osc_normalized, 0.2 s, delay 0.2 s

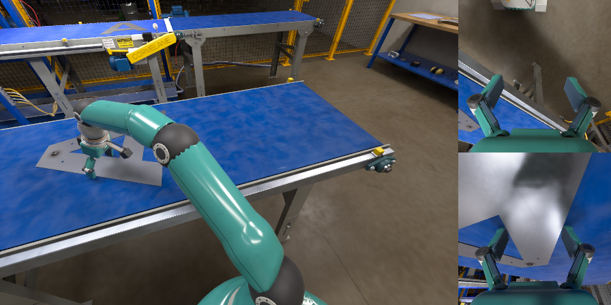R 694 -257 8, 34 11 -93, -32 95 0, 86. L 433 149 156, 0 0 -100, 0 100 0, 96. Head -62 45. Camera 101 -72 509, 33 -62 -71, -88 -47 0

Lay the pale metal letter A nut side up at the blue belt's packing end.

[-0.178, 0.032, -0.007, -0.002, -0.004, 0.052, -0.59, -0.002, 0.000, -0.002, 0.000, 0.000, 0.000, -1.00, 0.000, 0.000]
